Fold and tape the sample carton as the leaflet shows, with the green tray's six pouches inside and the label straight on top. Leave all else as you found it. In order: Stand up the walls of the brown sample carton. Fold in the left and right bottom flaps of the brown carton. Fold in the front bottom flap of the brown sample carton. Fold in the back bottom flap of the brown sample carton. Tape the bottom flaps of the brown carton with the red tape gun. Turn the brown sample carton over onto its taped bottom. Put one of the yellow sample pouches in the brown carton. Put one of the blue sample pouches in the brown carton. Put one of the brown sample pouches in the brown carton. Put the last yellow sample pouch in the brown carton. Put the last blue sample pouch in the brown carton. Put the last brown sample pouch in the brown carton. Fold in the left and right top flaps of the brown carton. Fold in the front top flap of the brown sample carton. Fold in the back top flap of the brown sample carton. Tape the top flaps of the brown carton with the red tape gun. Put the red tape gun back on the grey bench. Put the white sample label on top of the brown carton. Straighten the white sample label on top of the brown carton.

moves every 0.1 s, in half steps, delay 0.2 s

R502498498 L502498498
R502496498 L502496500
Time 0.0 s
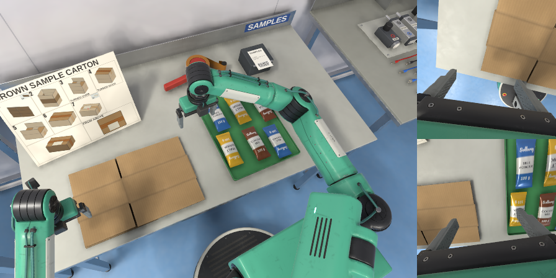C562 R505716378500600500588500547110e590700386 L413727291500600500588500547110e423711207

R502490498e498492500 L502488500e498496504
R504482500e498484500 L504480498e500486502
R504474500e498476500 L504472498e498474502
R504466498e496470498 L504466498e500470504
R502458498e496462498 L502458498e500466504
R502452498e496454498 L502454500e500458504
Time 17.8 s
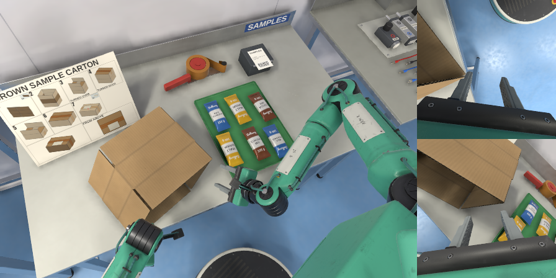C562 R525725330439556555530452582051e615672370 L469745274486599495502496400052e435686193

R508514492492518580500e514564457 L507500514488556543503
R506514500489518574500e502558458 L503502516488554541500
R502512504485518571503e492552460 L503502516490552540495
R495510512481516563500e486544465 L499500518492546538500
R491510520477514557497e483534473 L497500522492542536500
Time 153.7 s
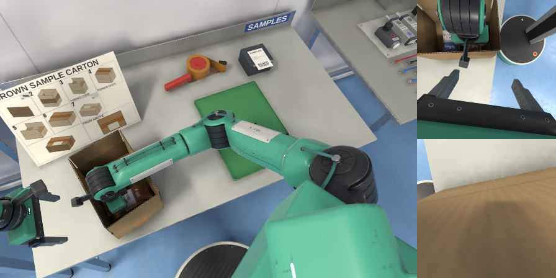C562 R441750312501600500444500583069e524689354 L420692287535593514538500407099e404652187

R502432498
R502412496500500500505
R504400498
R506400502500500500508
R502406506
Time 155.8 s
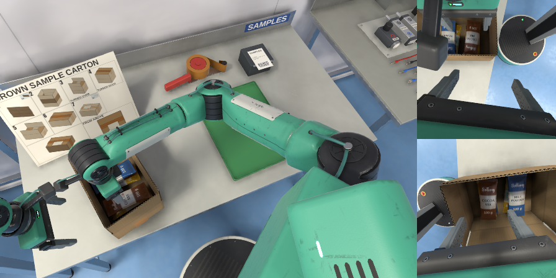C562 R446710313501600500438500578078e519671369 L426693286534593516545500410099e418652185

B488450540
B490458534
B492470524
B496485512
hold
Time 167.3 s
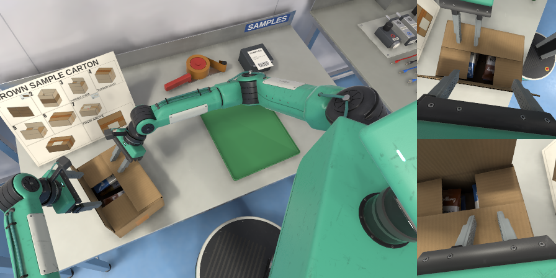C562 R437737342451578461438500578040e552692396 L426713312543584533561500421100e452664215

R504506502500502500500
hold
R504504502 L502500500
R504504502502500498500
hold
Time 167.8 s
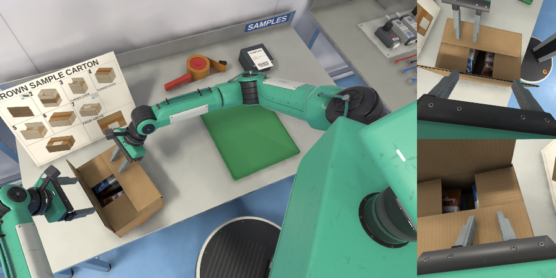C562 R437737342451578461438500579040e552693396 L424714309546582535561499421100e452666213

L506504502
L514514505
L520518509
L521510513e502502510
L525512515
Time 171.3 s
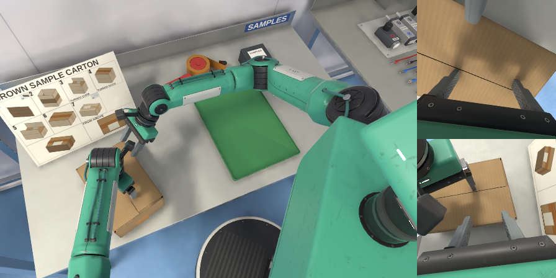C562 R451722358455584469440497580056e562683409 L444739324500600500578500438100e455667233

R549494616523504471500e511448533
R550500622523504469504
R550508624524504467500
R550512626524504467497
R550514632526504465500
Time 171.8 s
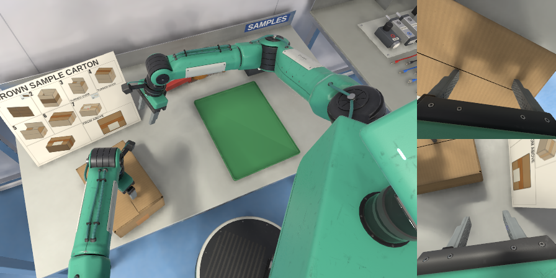C562 R464721390479597490442496581060e566670417 L444739324500600500578500438100e455667233

R552518633526504463500
R558522633526504461500
R556524631526504461500
R554524627526502461500e466486494
R549526616526502461500e454486490
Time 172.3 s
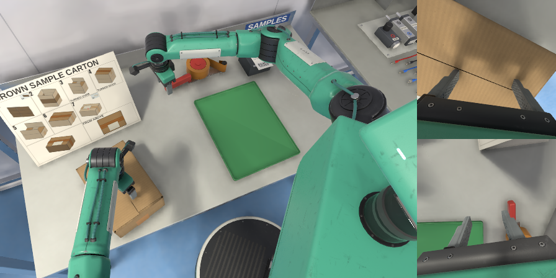C562 R478727426513598512443497582057e564664419 L444739324500600500578500438100e455667233

R545528606526502461500
R540534586524500461500
R533540562522500463500
R522532537517500473500
R509514514
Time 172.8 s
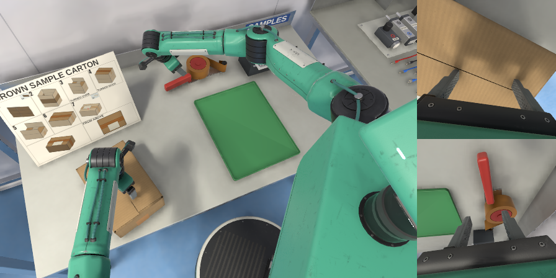C562 R489735452544585530444500583057e555663416 L444739324500600500578500438100e455667233

hold
hold
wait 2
R500498496
R498498494
hold
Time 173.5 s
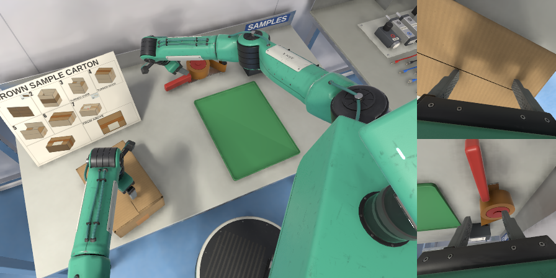C562 R491738455550579534444500583057e549665412 L444739324500600500578500438100e455667233

hold
hold
R508528504500500498500
R515560515
R523576517
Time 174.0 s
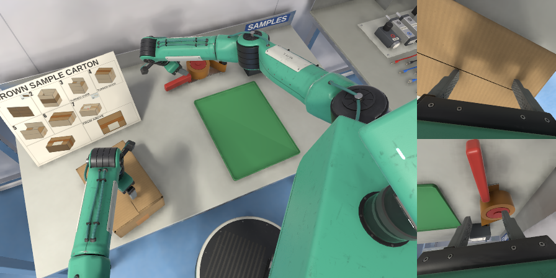C562 R491741455551579534444500583057e547666411 L444739324500600500578500438100e455667233

R527572515
R524560511
R518546507
R512530503
R508516500
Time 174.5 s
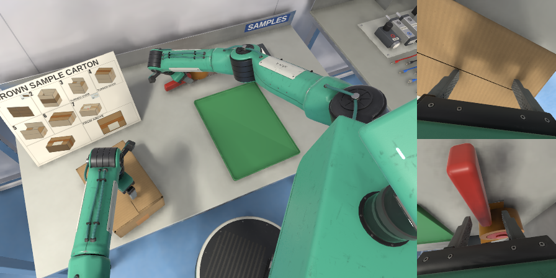C562 R496759460551579534444501583057e544675405 L444739324500600500578500438100e455667233

hold
R502498498
R502496498502500500460
R502496496500500500460
R502496496500500500460
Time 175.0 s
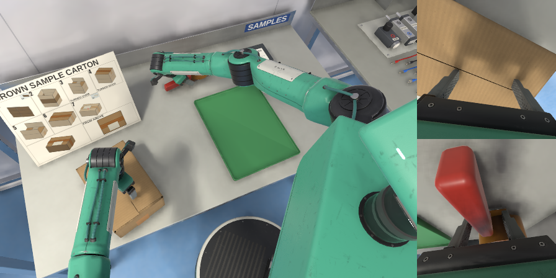C562 R497762460551579534444500583057e543676403 L444739324500600500578500438100e455667233

R502496498500500500464
hold
hold
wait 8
R504496496
hold
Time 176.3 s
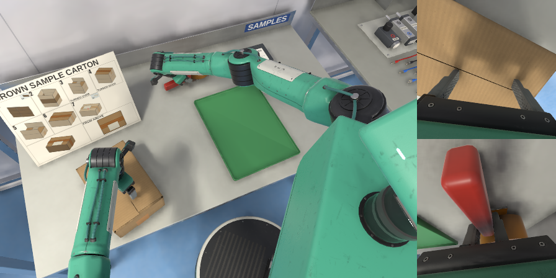C562 R497762460551579534444500583022e543676403 L444739324500600500578500438100e455667233

hold
hold
R502484496
R502472496
R502454500
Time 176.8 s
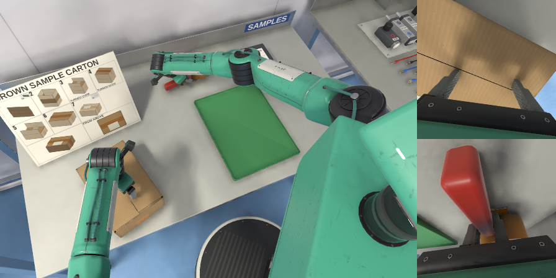C562 R497761460551579534444501583022e545676405 L444739324500600500578500438100e455667233

R500438498502500500500
R495420488496500508500e536458540
R489408473487500517500
R482406461483498523500
R472410451483498527500
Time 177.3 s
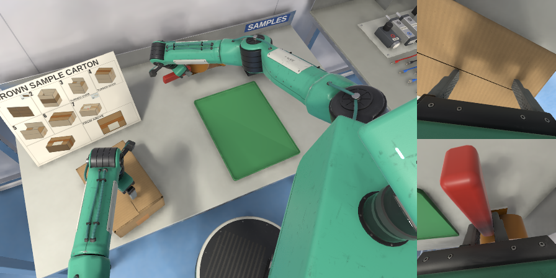C562 R496744458545584530444500583022e556666415 L444739324500600500578500438100e455667232

R465414442481498527500
R457416434479498529500
R447418428479498531500
R439420423478498533500
R436422415476498533500e500490502
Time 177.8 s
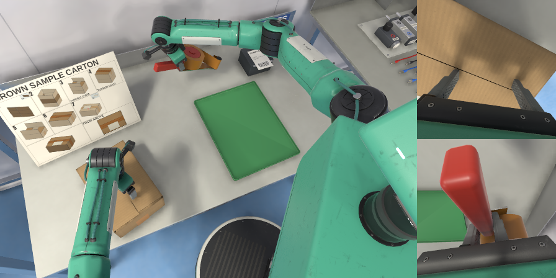C562 R487724444522596515442501581022e566660421 L444739324500600500578500438100e455667232

R434422409476498535500e496490502
R428426405476498537500e488500497
R422432400474498537500e478508493
R411434398474498535500e465512486
R405436398476498535500e455514482
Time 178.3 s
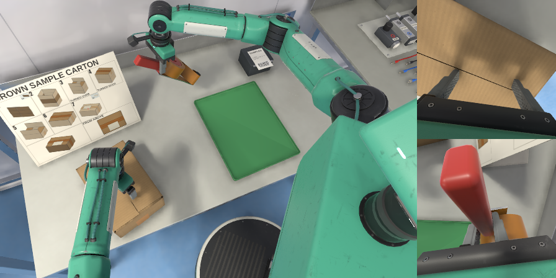C562 R467703418485598489440500580022e568659422 L444739324500600500578500438100e455667233

R405440398476498537500
R408444400476498537500
R410454402478498533500
R408464404479498531500
R406478412481498529500
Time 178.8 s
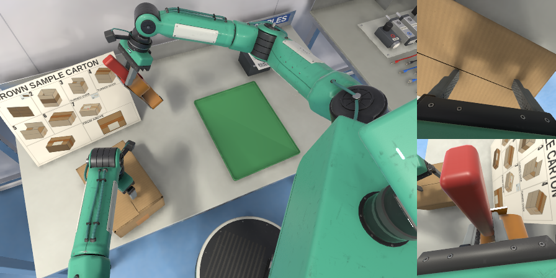C562 R444690394458585469439499579022e559663418 L444739324500600500578500438100e455667233

R406486420483498527500
R407494428485500523500
R411502436487500519500e434520447
R420510444491500514500e436510449
R434518453496500510500
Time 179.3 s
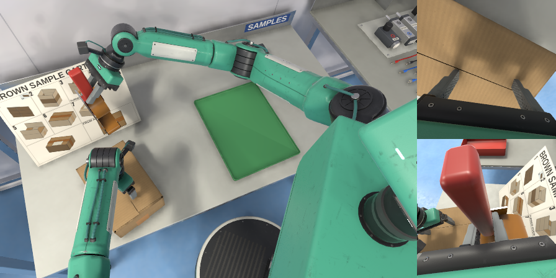C562 R419686373441567455438497578022e544671406 L444739324500600500578500438100e455667233

R465538468
R495558484500502502500
R509564488
R513558485
R515540477
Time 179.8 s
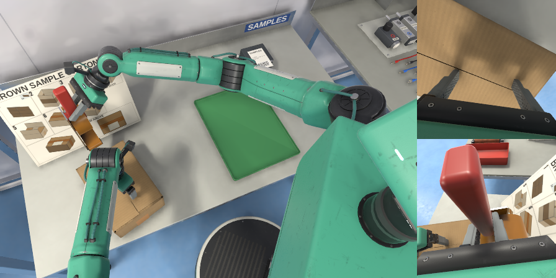C562 R408697364437562453438497579022e535676397 L444739324500600500578500438100e455667233

R519524473
R519510475
R517502479
R513500483
R511500484
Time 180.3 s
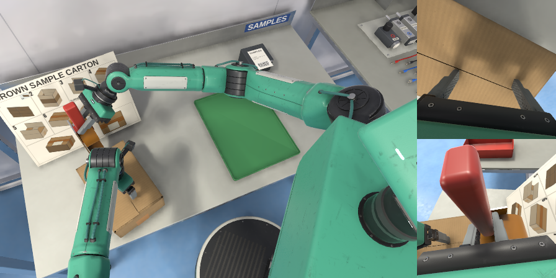C562 R412706359436562454439496579022e539682395 L444739324500600500578500438100e455667233

R507498488
hold
hold
R504488490
R504480490
R504474490
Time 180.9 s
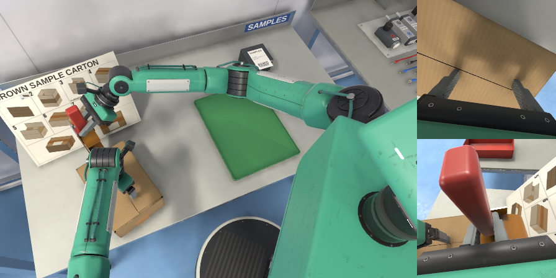C562 R413706358435562455439493579022e540683396 L444739324500600500578500438100e455667233

R502472492
R500472494
R498472496
R494470502
R492466508
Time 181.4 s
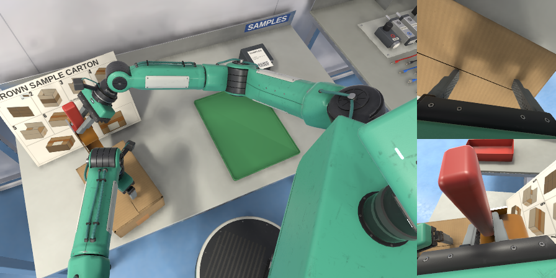C562 R412701357436562455438494579022e539681397 L444739324500600500578500438100e455667233

R494462508e482476503
R498460502
R506468490
R517480479
R523494475502500502500
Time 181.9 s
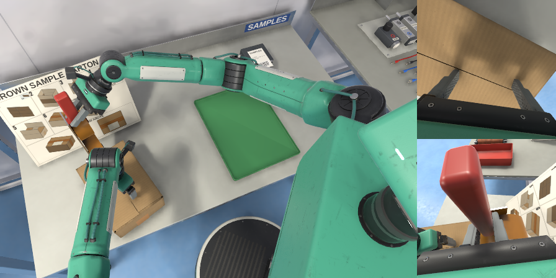C562 R411692359437562453438497579022e536676398 L444739324500600500578500438100e455667233

R523506477504500504500
R519510481504500504500
R515506483504498504500
R515502483
R517500479504500502500
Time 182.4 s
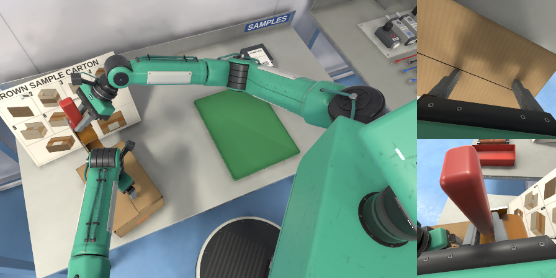C562 R415693353436561455439494579022e540679399 L444739324500600500578500438100e455667233

R517500479
R515500483
R508500490
hold
hold
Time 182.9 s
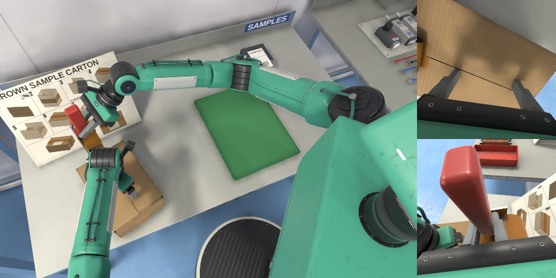C562 R419693349435561456439492578022e542680400 L444739324500600500578500438100e455667233

R502502496 L498492492504504496504
R504502494 L493478488510508490508
R506502492 L474472489521516479500
R506502490 L458478492531522469500
R507502486502500500500 L446490494538524462500
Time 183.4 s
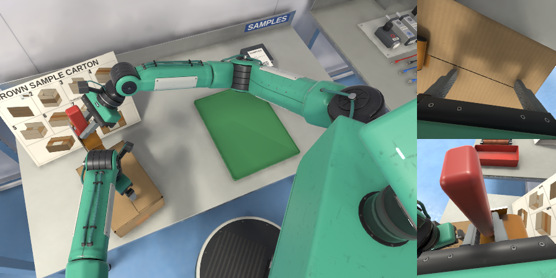C562 R419693349435561455439492578022e542680400 L444737323503600504577500436108e454667229

R511502482 L444498495538522458500
R517502477504500502500 L452506502534514462500
R523502471506500504500 L466514506525508471500
R532502459510500508500 L484518503515504485500
R541502446514498511500 L496516500
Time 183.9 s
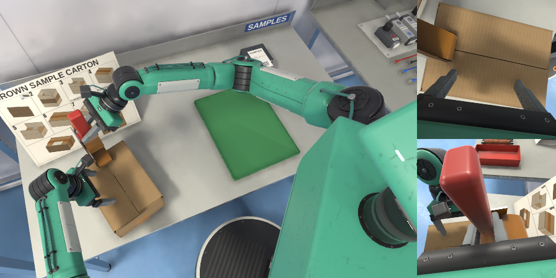C562 R422693345434561456439490578022e543681400 L430735322539587530563499422108e456672226

R549504434516498511500
R551504430517500513500 L502508496
R553506426519500515500
R556508420519498515500
R560510415519498515500
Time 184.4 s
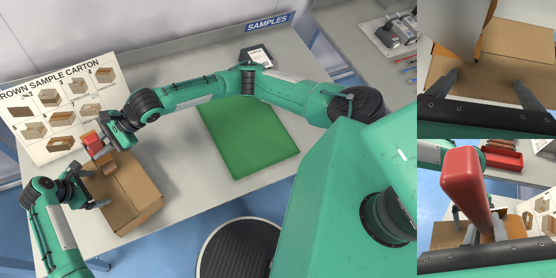C562 R433693331427559465441473576022e548686399 L427737323546581536561500421107e458674230

R562512413519498513500
R562514417519500513500
R562518419519500515500
R560520419519498515500
R558520419519498513500e498538450
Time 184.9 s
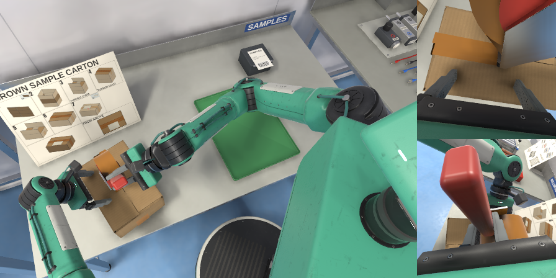C562 R450696308417552478448446567022e550699387 L427737323546581536561500421107e458674231

R556520424516498511500e498534450
R553522430514498511500e504534452 Le500494508
R549522438514498509500e508530454
R547522442512500509500e508528456
R540520452510500506500
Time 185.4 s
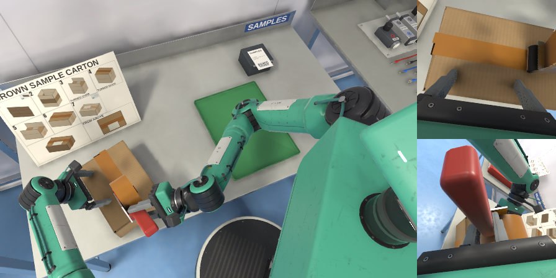C562 R464700290411543486457428555022e551708376 L427737323546581536561500421107e458674231

R534516460508498504500
R526512467504498502500
R521508473502500500500
R519494477
R521484475
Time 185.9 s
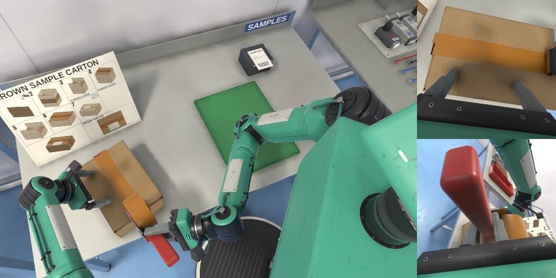C562 R474705278407536491464419546022e553714367 L427737323546581536561500421107e457673231

R521488473
R521502473
R515520483e506504494
R508530490e508502504
R502530500
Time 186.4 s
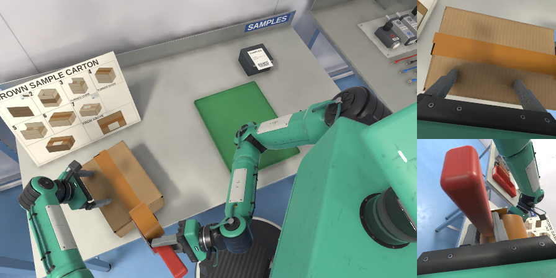C562 R480705271408537491463420547022e554717359 L427737323546581536561500421107e458673231

R498522508
R493516516
R489510518
R489512512
R494518504504500502500
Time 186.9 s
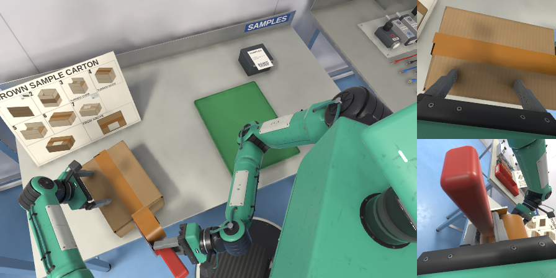C562 R479712272408537490463420547022e557717363 L427737323546581536561500421107e457673231

R496524502
R496522506502502502500
R489500518492502494500
R479476531483502485500e487484527
R472464537477500483500e480476535
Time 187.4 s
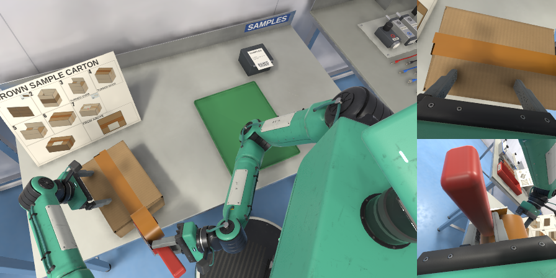C562 R478717273408538489462421548022e559717364 L427737323546581536561500421107e458673231

R470466539477500483500e484478535
R474472533481502487500e489482528
R483482525488502493500e491486520
R489488514498502500500e493492512
hold
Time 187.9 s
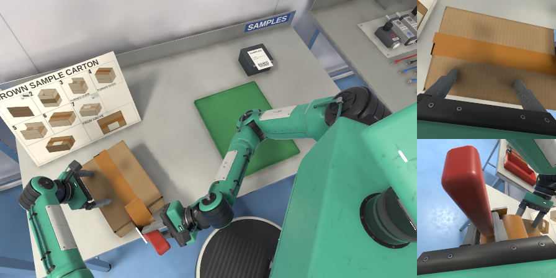C562 R471710282417552478448444565022e555712373 L427737323546581536561500421107e457673231

hold
R498496504
R500496502
R512492491
R523488477
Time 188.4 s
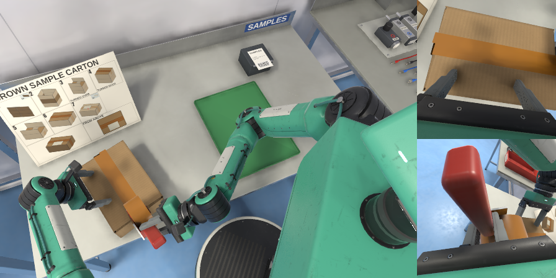C562 R470710282418552477447446566022e555712373 L427737323546581536561500421107e457673231

R519490477
R508494490
hold
hold
hold
hold
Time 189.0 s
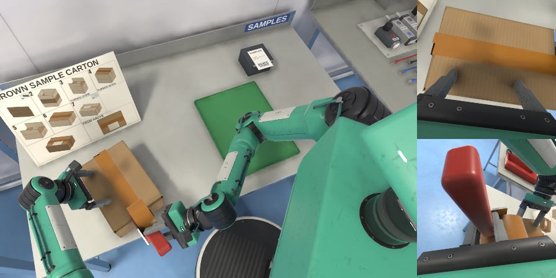C562 R473709279417551478449444565022e555713369 L427737323546581536561500421107e457673231

R500498500
R500500502
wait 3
R508472490502500502500 L492490490
R515446485 L483472483
R510420496498496500500 L475450479
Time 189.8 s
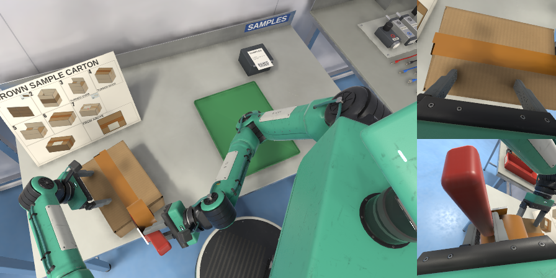C562 R473709279417551479449444565022e554714369 L427737323546581536561500421108e457673230

R503408518494492496500e457466522 L471440475
R504418554495494488500e460454546 L471436475
R504440584499498478500e475450561 L477440479
R507466608503500472500e497450576 L487460487
R508486623507502470500
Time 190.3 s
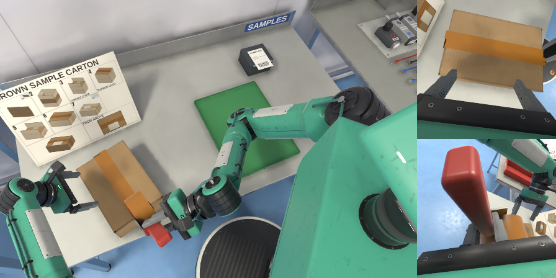C562 R475689285422557474442451565022e545705375 L419724316546582535561500421108e453666225

R508504629509502470500
R508514629511502470500
R510526629513504469500 L504498498
R512532627513506469500
R512534629513506471500
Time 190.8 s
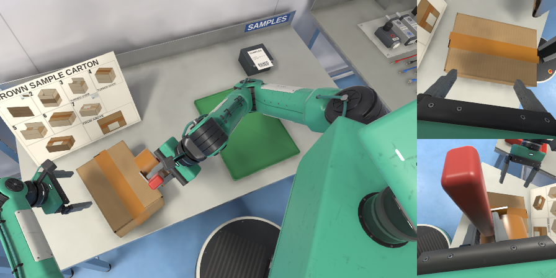C562 R476689319442579479430466563022e554692397 L418720316546582535561500421108e453665225

R510534633515506471500
R510536633517506469500
R512540629517506469500
R514548631517506469500
R518552635517508469500
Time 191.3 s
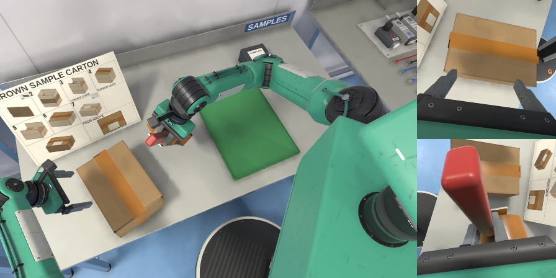C562 R479699354468594492425480563022e567681411 L418720316546582535561500421108e453665225

R518552635517508469500
R518554631519508471500
R518556627519508471500
R522558625519510471500
R522560627521510471500
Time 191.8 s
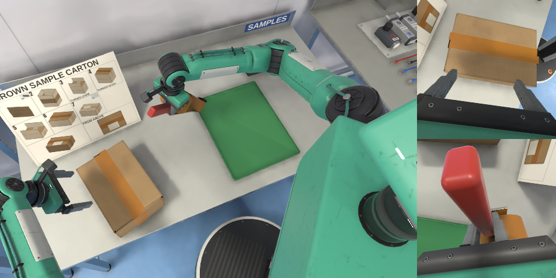C562 R483715391496600508426492566022e572675416 L418720316546582535561500421108e453665225

R522558629521510471500
R520554625521512473500
R521552619521512473500
R523546613521512475500
R525544609519512477500
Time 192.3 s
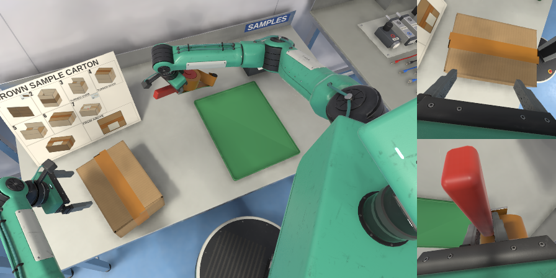C562 R488732427524594522432500573022e567674416 L418720316546582535561500421108e453665225

R525540599519512479500
R528538589521510481500
R528534577519510483500
R527534565517510487500
R514540537512506493500
